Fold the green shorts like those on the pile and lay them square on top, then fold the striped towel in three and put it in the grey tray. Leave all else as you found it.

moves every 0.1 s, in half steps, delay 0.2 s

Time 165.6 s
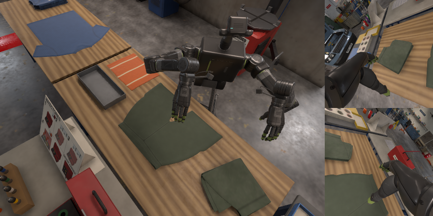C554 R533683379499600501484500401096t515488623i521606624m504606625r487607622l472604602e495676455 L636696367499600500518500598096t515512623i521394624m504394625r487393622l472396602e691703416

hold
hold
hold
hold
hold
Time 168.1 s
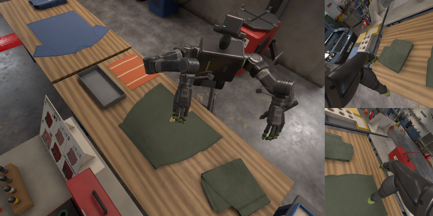C554 R534683379499600500484500401096t515488623i521606624m504606625r487607622l472604602e495677455 L637696367499600500518500598096t515512623i521394624m504394625r487393622l472396602e691703416

R530504484494494481500
R537504479492494477500
R542502477492494473500e503518492
R549502476493494468500e503520492
R552500475490492463500e501526493
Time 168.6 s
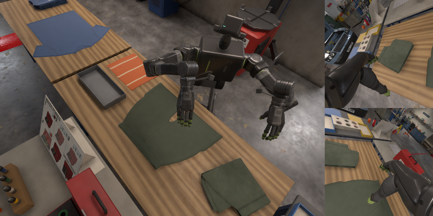C554 R542684374515599496489497401096t515488623i521606624m504606625r487607622l472604602e495681453 L637696367499600500518500598096t515512623i521394624m504394625r487393622l472396602e691703416

R556494473490492458500e503530492
R558490472490494452500e506536489
R560486472490496448500e506538489
R555480471490496443500e506540489
R551472471490498439500e505542491
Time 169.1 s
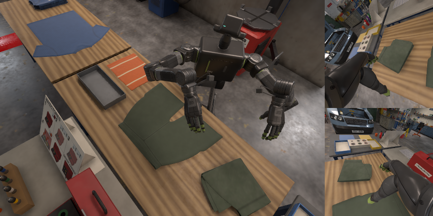C554 R558683366550586490493492401096t515488623i521606624m504606625r487607622l472604602e496688450 L637696367499600500518500598096t515512623i521394624m504394625r487393622l472396602e691703416

R543464473492500433500e509548490
R532458473493502429500e508550492
R518456470496504425500e508552494
R501452467496506421500e509554496
R480450465498510416500e512558497
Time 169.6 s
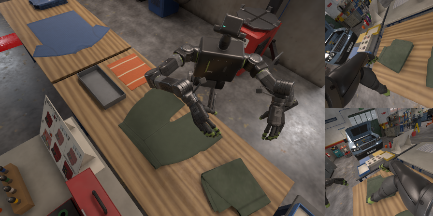C554 R570673358589544485488490401096t515488623i521606624m504606625r487607622l472604602e498700448 L637696367499600500518500598096t515512623i521394624m504394625r487393622l472396602e691703416

R458454464498512411500e512562501
R433462462499516409500e512562503
R409476462501520408500e513564505
R385494461504522404500e515566509
R364516464504526404500e517566510
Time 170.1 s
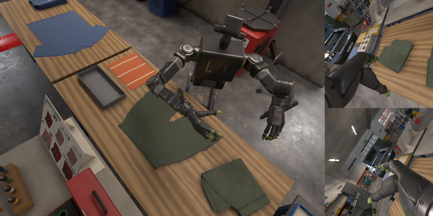C554 R560659347592470475474502403096t515488623i521606624m504606625r487607622l472604602e501715449 L637696367499600500518500598096t515512623i521394624m504394625r487393622l472396602e691703416

R344540468505530402500e519566513
R378544475506520405500e519544505
R432538469514504407500e521512488
R478530466514492408500e526488475
R493542459520492411500e525480473
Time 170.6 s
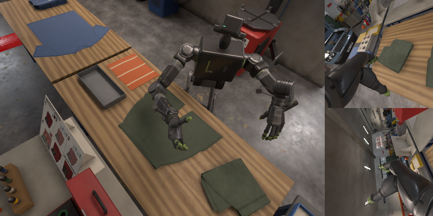C554 R524665338533415458470532410096t515488623i521606624m504606625r487607622l472604602e505727450 L636696367499600500518500598096t515512623i521394624m504394625r487393622l472396602e691703416

R496560460526496414500e525478473
R500580461531500416500e524478474
R505594467534504419500e524476476
R512608477539508424500e523476479
R511604486537508425500e520474480
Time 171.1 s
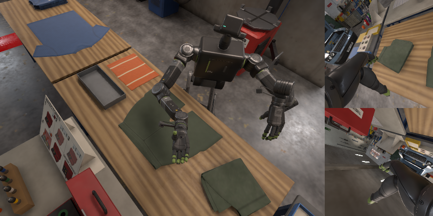C554 R520681327468425442510558419096t515488623i521606624m504606625r487607622l472604602e511722444 L637696367499600500518500598096t515512623i521394624m504394625r487393622l472396602e691703416

R500592491533508420500e512472484
R493576494526508416500e510472487
R495566498525508417500e506472489
R493570503524510420500e501478493
R483580510524512421500e496488500
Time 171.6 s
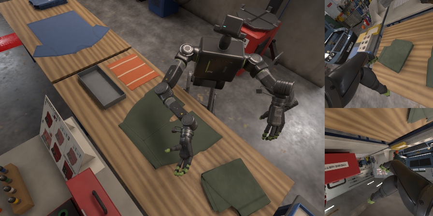C554 R519708323429482432549558434096t515488623i521606624m504606625r487607622l472604602e514715440 L637696367499600500518500598096t515512623i521394624m504394625r487393622l472396602e691703416

R479576516523514424500e491494504
R484570518522514425500e489496505
R494560520521514428500e491498504
R489542525522516436500e489490505
R473528534525518447500e485480505
